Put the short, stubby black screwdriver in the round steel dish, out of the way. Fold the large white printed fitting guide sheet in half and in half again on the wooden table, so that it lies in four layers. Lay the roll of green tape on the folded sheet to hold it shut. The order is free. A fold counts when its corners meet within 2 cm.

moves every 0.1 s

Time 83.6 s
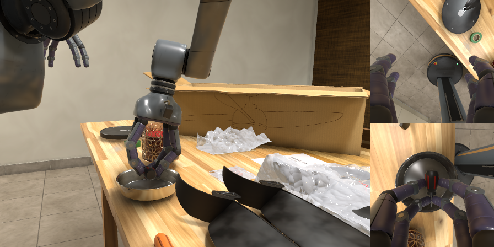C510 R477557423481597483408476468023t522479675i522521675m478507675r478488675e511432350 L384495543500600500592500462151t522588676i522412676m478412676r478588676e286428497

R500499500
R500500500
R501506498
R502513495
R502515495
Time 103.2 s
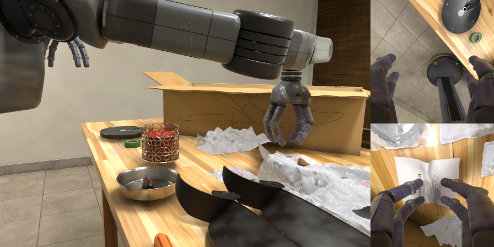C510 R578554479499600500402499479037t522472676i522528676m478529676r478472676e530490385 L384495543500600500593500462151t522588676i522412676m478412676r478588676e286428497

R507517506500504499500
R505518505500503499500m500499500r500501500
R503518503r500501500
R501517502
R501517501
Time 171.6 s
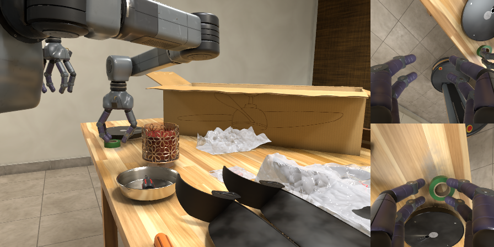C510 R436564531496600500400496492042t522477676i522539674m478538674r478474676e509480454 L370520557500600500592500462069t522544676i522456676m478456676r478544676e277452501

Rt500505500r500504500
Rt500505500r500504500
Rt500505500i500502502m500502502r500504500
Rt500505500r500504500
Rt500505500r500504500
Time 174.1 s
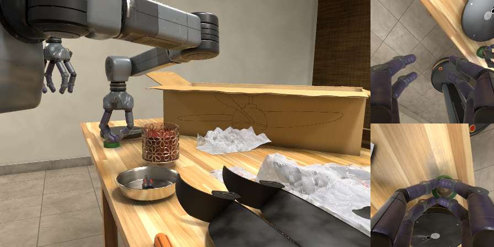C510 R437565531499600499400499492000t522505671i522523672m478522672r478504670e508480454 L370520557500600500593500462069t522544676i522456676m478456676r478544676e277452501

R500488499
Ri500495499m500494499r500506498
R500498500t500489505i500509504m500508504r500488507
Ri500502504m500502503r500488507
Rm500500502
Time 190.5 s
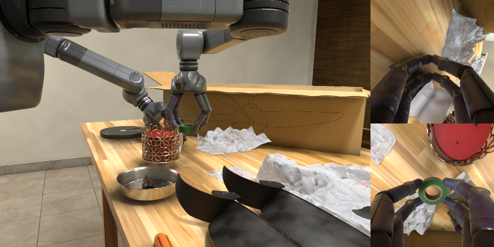C510 R502546495500600500406500533041t522471675i522531675m478531675r478472675e533471394 L494567531569568476564427477000t522505675i522492676m478494675r478507675e357469524

Ri502477493m502480494r502520493 Lt500499499i500503498m500501499r500498499
Ri502477493m502481494r502520493
Ri502477493m502480495r502520494 Lr500498498
Ri502477493m502480495r502520494 Lt500498498
Ri501477493m502480494r502520494 Li500503499
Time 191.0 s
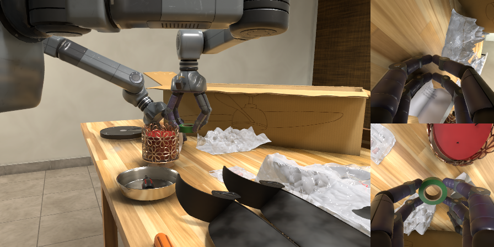C510 R502546495500600500406500533040t522471675i522531676m478531676r478472675e533471394 L494567531569568476564427477000t522507676i522492675m478492675r478509675e357469524

R504500499i501477493m502480494r501520494 L498496499502499500500i500502499
R509500497i501477493m502480494r501520493 L496490498506498501500r500497499
R511499496i501477493m501480494r501520493 L495487498508498502500
R510499496i501477493m501480494r501520493 L494488498508500503500
R506500498i501477493m501480494r501520494 L493493498508504505500
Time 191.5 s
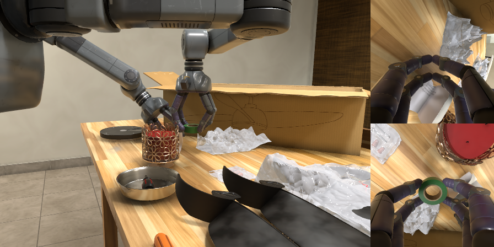C510 R507546494500600500406500533040t522471675i522531676m478530676r478472675e533471391 L492562530567572485567432471000t522508675i522491675m478492675r478509675e359454522

Ri501477493m501480494r501520494 L492497497508509508500
Ri501477493m501480494r501520494 L492499496508512510500
Ri501477493m501480494r501520494 L493498496508513510500
Ri501477493m501480494r501520493 L493498495509513510500
Ri501477493m501480494r501520493 L492499494509513511500
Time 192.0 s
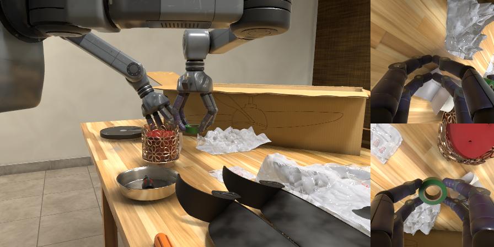C510 R507546494500600500406500533040t522471675i522531675m478530676r478472675e533471391 L487562528550585485568450446000t522508675i522491675m478492675r478509675e364448520

Ri501477493m501480494r501520494 L492500494509513511500
Ri501477493m501480494r501520494 L492499495509513510500i500503499e515490491
Ri501477493m501480494r501520494 L492499495509513510500e516490490
Ri501477493m501480494r501520494 L493499494509513511500e516492490
Ri501477493m501480494r501520493 L492499494508513511500e516492490
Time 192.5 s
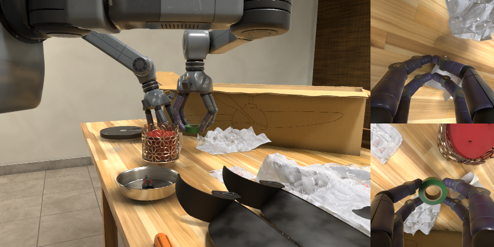C510 R507546494500600500406500533040t522471675i522531675m478530676r478472675e533471391 L482562525529595490559474423000t522508675i522491675m478492675r478509675e372443515

Ri501477493m501480494r501520493 L493499495508513510500
Ri501477493m501480494r501520494 L495501495508513510500m500503499
Ri501477493m501480494r501520494 L497503494506514510500
Ri501477493m501480494r501520494 L500503494504515509500t500496499i500505498m500505498r500495498
Ri501477493m501480494r501520494 L502503494504515509500t500490496i500513494m500513494r500487494
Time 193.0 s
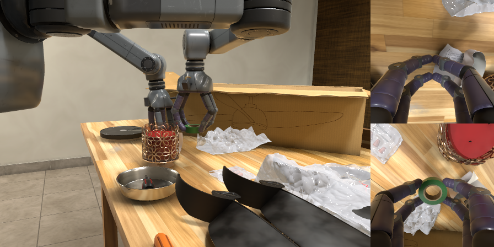C510 R507546494500600500406500533040t522471675i522531675m478530676r478472675e533471391 L479563522509600497539494408000t522507675i522491675m478493675r478509675e380443510

Ri501477493m501480494r501520493 L502504495503512507500t500485493i500521490m500520490r500479490
Ri501477493m501480494r501520493 L502506497502509505500t500485493
Ri501477493m501480494r501520494 L501510498501505503500i500521490
Ri501477493m501480494r501520494 L500512499e500514504
Ri501477493m501480494r501520494 L499509500e497513506
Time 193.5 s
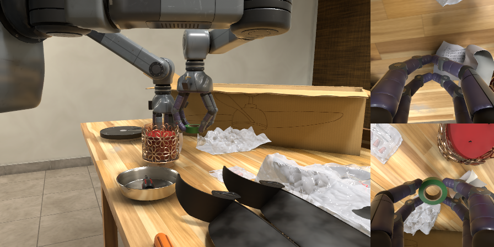C510 R507546494500600500406500533040t522471675i522531675m478530676r478472675e533471391 L480567521500600500525500403000t522505675i522492675m478494675r478507674e385449509

Ri501477493m501480494r501520494 Lt500485494i500522490
Ri501477493m501480494r501520494
Ri501477493m501480494r501520493
Ri501477493m501480494r501520493 L500500500m500520490
Ri501477493m501480494r501520494
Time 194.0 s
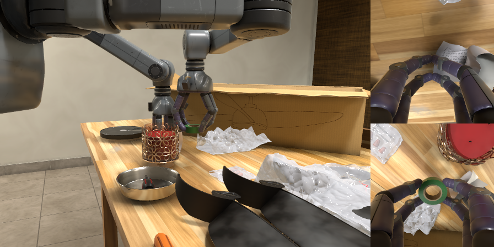C510 R507546494500600500406500533040t522471675i522531676m478530676r478472675e533471391 L479568521500600500526500403000t522505676i522492676m478494675r478507674e385450510

Ri501477493m501480494r501520494 Li500522489
Ri501477493m501480494r501520494 L499496501t500494495i500513492m500511494r500489494
Ri501477493m501480494r501520494 L499492502t500514500i500491499m500489500r500510500
Ri501477493m501480494r501520494 L499491504t500525500i500473500m500472501r500529501
Ri501477493m501480494r501520493 L499492505t500530501i500470501m500470502r500530502
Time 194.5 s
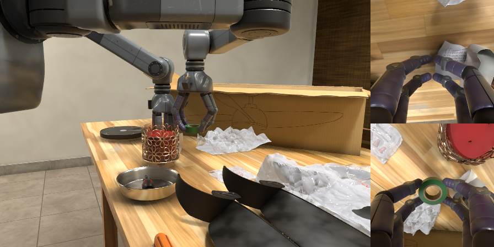C510 R507546494500600500406500533040t522471675i522531675m478530676r478472675e533471391 L479566522500600500526500403013t522517675i522485675m478485675r478515674e384449510

Ri501477493m501480494r501520493 L499493505502500501500t500523500i500476501m500475501r500524501
Ri501477493m501480494r501520494 L500495504504500501500t500512500r500511500
Ri501477493m501480494r501520494 L500497503
Rt500515495i501477493m501480494r501520494 L499499504i500498500
Ri501477493m501480494r501520494 L498500505
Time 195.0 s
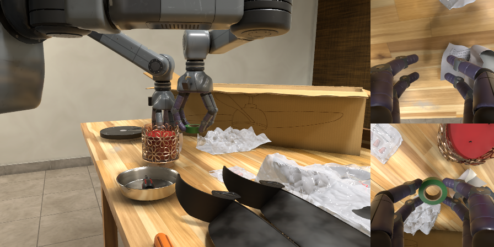C510 R507546493500600500406500533040t522471675i522531675m478530676r478472675e533471391 L479563524499600503526503403059t522539676i522461676m478460676r478539676e384447510

Ri501477493m501480494r501520494 L498501505
Ri501477493m501480494r501520493 L499500505
Ri501477493m501480494r501520493 L499500504
Ri501477493m501480494r501520493 L499499504
Ri501477493m501480494r501520494 L499500503
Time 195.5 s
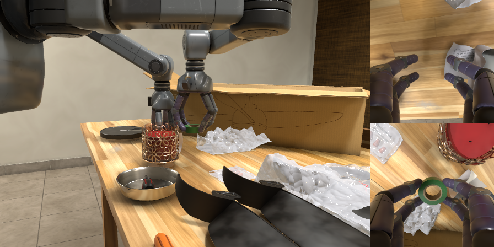C510 R507546494500600500406500533040t522472675i522531676m478530676r478472675e533471391 L478563527499600503526503403060t522539676i522461676m478460676r478539676e383448510

Ri501477493m501480494r501520494 L500500502
Ri501477493m501480494r501520494 L500501502
Ri501477493m501480494r501520494 L500502501
Ri501477493m501480494r501520493 L500503500
Ri501477493m501480494r501520493 L500505500
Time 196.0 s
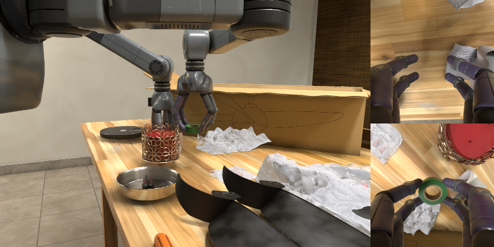C510 R507546494500600500406500533040t522472675i522531675m478530676r478472675e533471391 L478564528499600503526503403060t522539676i522461676m478460676r478539676e383449510

Ri501477493m501480494r501520494 L499506500
Ri501477493m501480494r501520494 L499506500
Ri501477493m501480494r501520494 L500506500
Ri501477493m501480494r501520494 L500505499
Ri501477493m501480494r501520494
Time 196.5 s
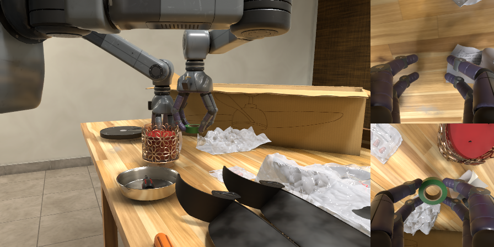C510 R507546494500600500406500533040t522472675i522531675m478530676r478472675e533471391 L478568528499600503526503403060t522539676i522461676m478460676r478539676e384451511

Ri501477493m501480494r501520494 L500501500
Ri501477493m501480494r501520493
Ri501477493m501480494r501520493
Ri501477493m501480494r501520494
Ri501477493m501480494r501520494
Ri501477493m501480494r501520494
Ri501477493m501480494r501520494 Lr500501501
Ri501477493m501480494r501520494
Ri501477493m501480494r501520494 L500501500
Ri501477493m501480494r501520494 L500502500
Ri501477493m501480494r501520494
Ri501477493m502480494r501520494 L500503500
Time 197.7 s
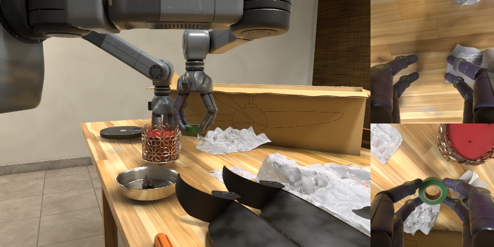C510 R507546494500600500406500533040t522471675i522531675m478530676r478472675e533471391 L478568528499600503526503403060t522539676i522461676m478460676r478539676e384451511

Ri501477493m502480494r502520494 L499503500501500500500r500502500
Ri502477493m502480494r502520494 L496502500501497500500
Ri502477493m502480494r502520494 L492502499501492500500
Ri502477493m502480494r502520494 L489502498501489500500r500502501
Ri502477493m502480494r502520494 L486502498500486500500
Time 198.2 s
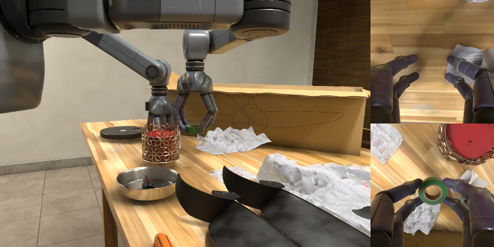C510 R507546494500600500406500533040t522471675i522531675m478530676r478472675e533471391 L475568527499600503538503408060t522539676i522461676m478460676r478540675e382449511

Ri502477493m502480494r502520494 L485503497500485501500
Ri502477493m502480494r502520494 L485503498500485501500
Ri502477493m502480494r502520494 L485503498500485500500
Ri502477493m502480494r502520494 L484503497501486500500
Ri502477493m502480494r502520494 L484503497501486501500
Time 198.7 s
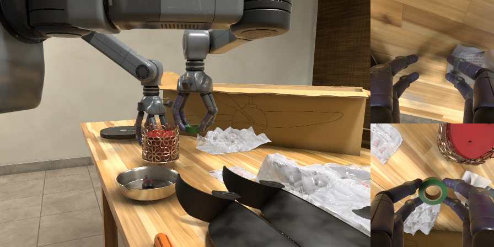C510 R507546494500600500406500533040t522471675i522531675m478530676r478472675e533471391 L467568526499600503563503422060t522539676i522461676m478460676r478541676e377444512

Ri502477493m502480494r502520494 L485503497500485501500r500500501
Ri502477493m502480494r502520494 L486503496500485501500
R500500500i502477493m502480494r502520494 L487503495501485501500
Ri502477493m502480494r502520494 L488503495501485501500r500499501
Ri502477493m502480494r502520494 L488503494501486501500
